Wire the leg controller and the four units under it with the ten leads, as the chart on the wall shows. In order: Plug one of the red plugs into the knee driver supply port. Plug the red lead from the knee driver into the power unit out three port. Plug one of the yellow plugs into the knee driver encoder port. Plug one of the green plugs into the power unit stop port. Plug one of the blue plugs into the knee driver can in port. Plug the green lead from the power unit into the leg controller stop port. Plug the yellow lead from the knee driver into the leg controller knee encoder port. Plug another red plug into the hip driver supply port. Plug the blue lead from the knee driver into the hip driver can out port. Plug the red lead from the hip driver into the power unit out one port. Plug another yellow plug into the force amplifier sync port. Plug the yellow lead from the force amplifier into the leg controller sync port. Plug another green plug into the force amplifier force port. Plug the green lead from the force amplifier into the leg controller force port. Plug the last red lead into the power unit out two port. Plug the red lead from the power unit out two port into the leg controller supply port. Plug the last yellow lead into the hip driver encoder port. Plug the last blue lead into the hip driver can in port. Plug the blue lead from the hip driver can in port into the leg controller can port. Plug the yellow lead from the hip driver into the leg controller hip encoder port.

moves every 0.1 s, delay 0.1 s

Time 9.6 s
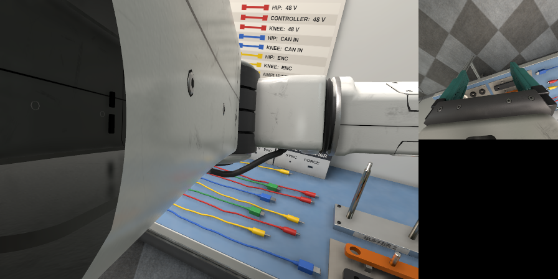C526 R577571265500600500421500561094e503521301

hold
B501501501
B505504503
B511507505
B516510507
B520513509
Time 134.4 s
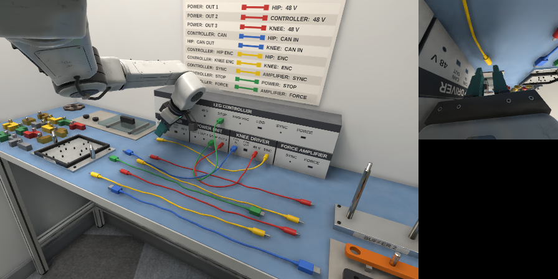C526 R460596448449581531457507410020e437526369

R500511500e503502500
R500505500e501501500
Re500500499
hold
hold
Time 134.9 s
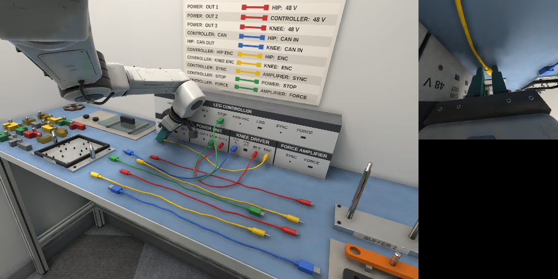C526 R460601448450581531456507410020e439528369

hold
R500500500500500500480
hold
hold
hold
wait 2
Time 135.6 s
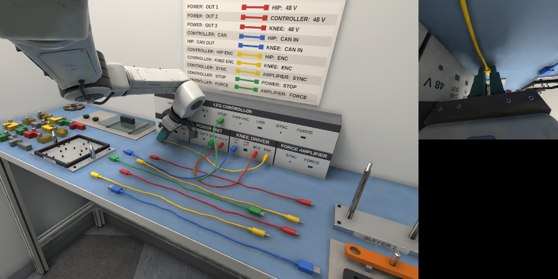C526 R460602448450581531456507410012e439528369

hold
hold
R500490498500501500500
R502480496500503500500
R507472492500508500500
R514470488500514500500
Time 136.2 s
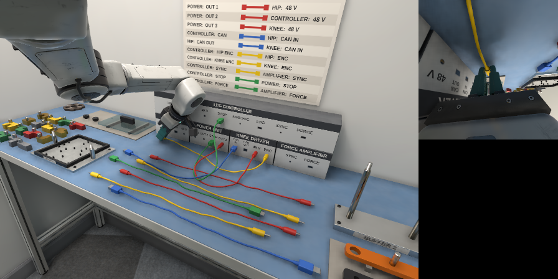C526 R461598447450581532455508411012e436527369

R519470486499518501500e479486497
R521472485499519501500e482485499
R523473484499519501500e484485499
R525474483499520501500e487487499
R527476483499520501500e490487500
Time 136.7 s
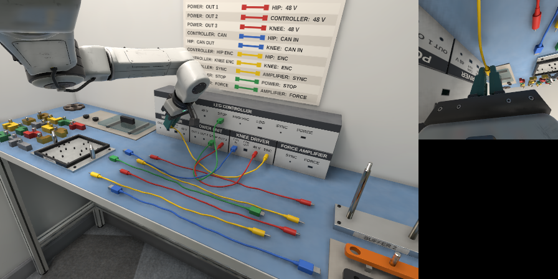C526 R471583441461580545430506429012e426520367

R529479482499520500500e493488501
R530481482499520500500e494489501
R531483481499520501500e497490502
R532486481500520501500e500492503
R533487480500520501500e502490505
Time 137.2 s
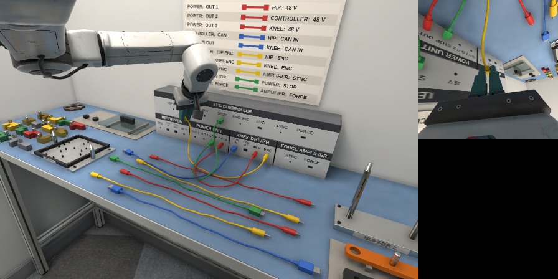C526 R486572432479581555409504459012e422514367

R533488480500519501500e503490506
R534488480500519501500
R534489480499520500500
R535491480499520500500
R536495481500520501500e509495507
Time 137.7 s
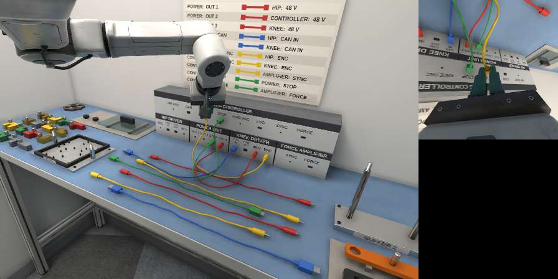C526 R504566422498581559400503493012e424510370

R536501483501520501500e512495508
R533511488500520501500e511499506
R530520494500520501500e509506503
R524520501500519500500e506503502
R517514505500516500500e503501501
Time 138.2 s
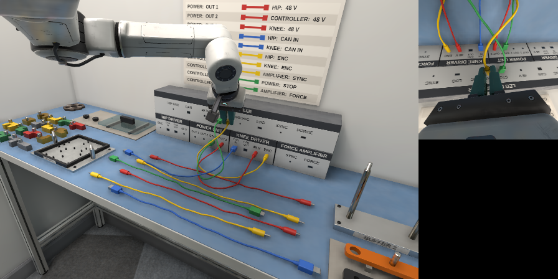C526 R522569415517581556404500529012e430509373

R510507507500511500500e502499501
R507502507500506500500e502498502
R503500505
hold
hold
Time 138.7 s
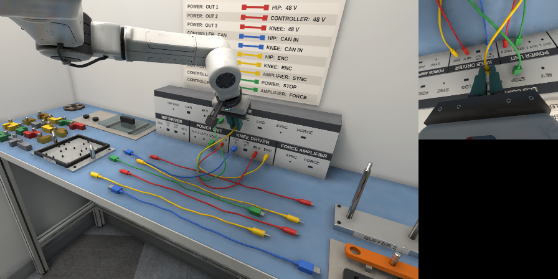C526 R527573419527581552411500545012e431509374

hold
R500499501
R501499503
R502499504
R502500504
R502500503
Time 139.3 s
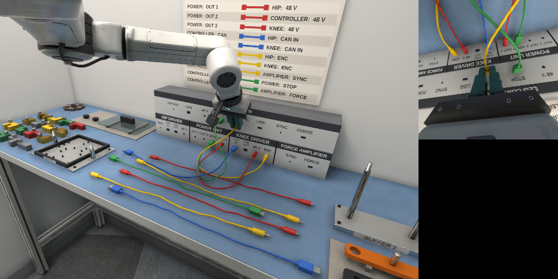C526 R528573420527581552411500545012e432509374

R502500503
R501500503
hold
hold
R501500503
R503500505
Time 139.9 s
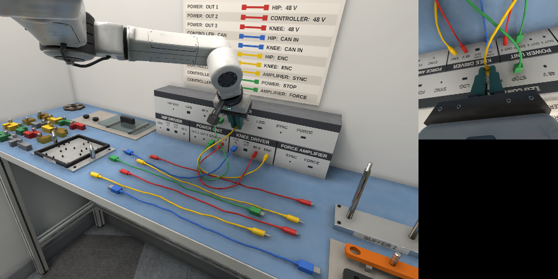C526 R528573421527581552411500545012e433509375

R504500508
R505500510
R505499510
R505499510
hold
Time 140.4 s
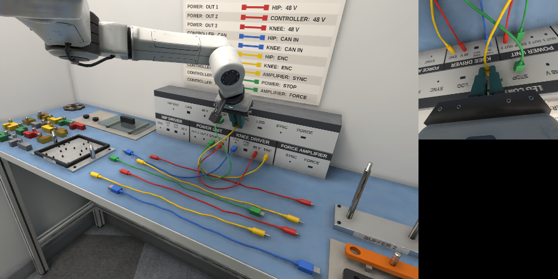C526 R529573423526582551411500545012e435509376

hold
R501499503
R499499500
R499499499
hold
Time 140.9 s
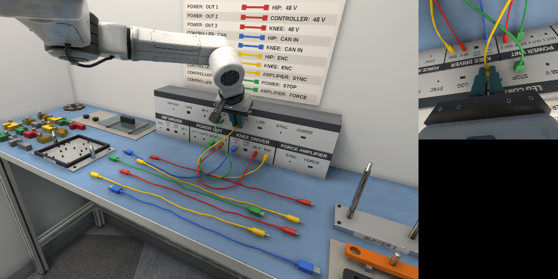C526 R529573423526581552411500545012e434509375

hold
R500499499500500500511
hold
hold
hold
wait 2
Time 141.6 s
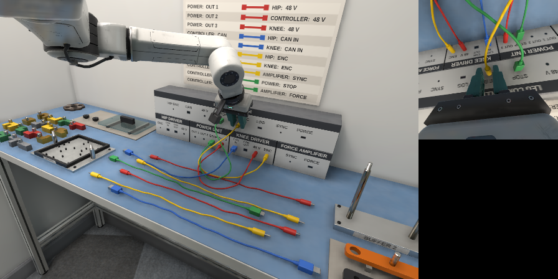C526 R529573423527581552411500545023e434509375

R499495499e499495501
R497487497500499500500e497491501
R492482493500494500500e494491500
R484483489500488500500e494493499
R478487486499484500500
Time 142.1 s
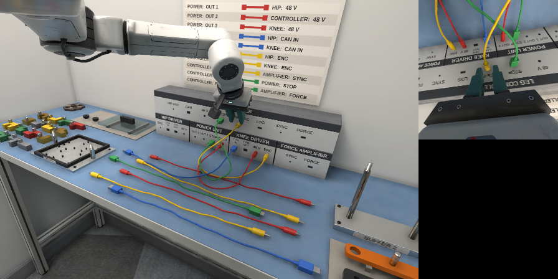C526 R527568421524581554408501540023e433507375

R474492484499482501500
R473497485499481501500
R471500488499480501500
R469503492498480500500
R469506495498481500500e492505494
